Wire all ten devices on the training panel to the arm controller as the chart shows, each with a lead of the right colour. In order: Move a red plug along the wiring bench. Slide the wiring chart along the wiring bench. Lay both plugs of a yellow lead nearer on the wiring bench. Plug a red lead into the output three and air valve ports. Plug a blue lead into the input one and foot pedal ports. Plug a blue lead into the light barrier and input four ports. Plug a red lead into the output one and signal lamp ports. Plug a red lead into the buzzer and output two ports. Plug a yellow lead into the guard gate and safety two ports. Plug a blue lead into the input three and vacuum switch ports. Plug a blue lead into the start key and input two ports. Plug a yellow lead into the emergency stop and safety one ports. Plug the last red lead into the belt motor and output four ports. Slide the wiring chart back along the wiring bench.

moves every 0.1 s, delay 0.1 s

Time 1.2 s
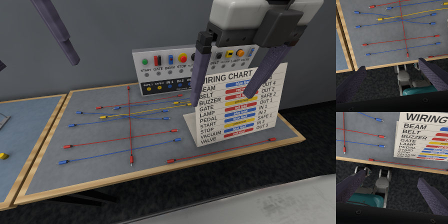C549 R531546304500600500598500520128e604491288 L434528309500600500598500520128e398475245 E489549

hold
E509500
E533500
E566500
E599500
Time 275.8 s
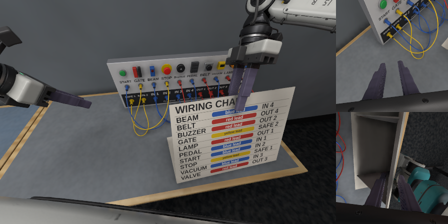C549 R552565315490585448517450415030e595507285 L429570324526584548588500453030e362534239 E506549

R503476515511500502500e501479490
R507477514516500503500
R512477514517500503500
R525478514516500503500
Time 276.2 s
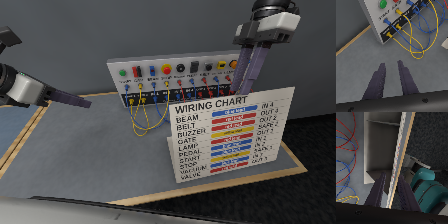C549 R554555322488591461518463409030e596499281 L429570324526584548588500453030e362534239 E506549

R537479513515500503500
R545480512514500503500
R546481511512500503500
R537485509510500502500
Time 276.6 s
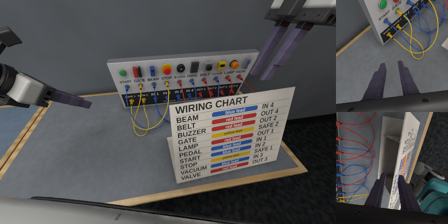C549 R568545327483597483520486403030e607497271 L429570324526584548588500453030e362534239 E506550

R526489506507500501500e510497487
R513495503
hold
R500500500500500499500
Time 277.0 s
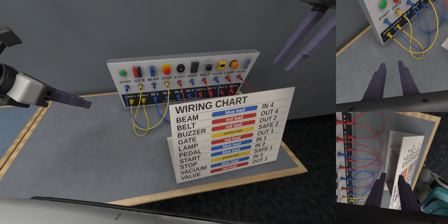C549 R580540330481598493520497402030e612496265 L429570324526584548588500453030e362534239 E506550

R500500500
hold
hold
hold
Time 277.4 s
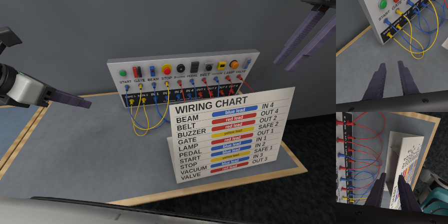C549 R580540330481598494520497402030e612496265 L429570324526584548588500453030e362534239 E506549

hold
hold
hold
hold
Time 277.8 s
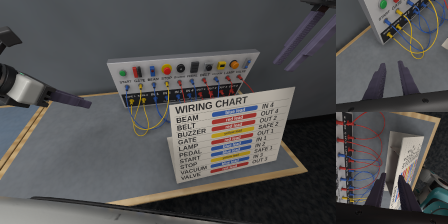C549 R580541330481598493520497402030e612496265 L429570324526584548588500453030e362534239 E506549

hold
hold
hold
hold
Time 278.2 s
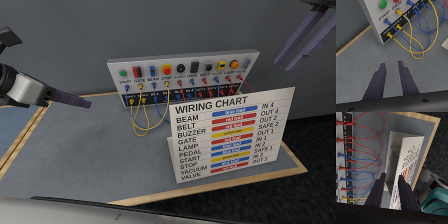C549 R580541330481598493520497402030e612496265 L429570324526584548588500453030e362534239 E506550

done
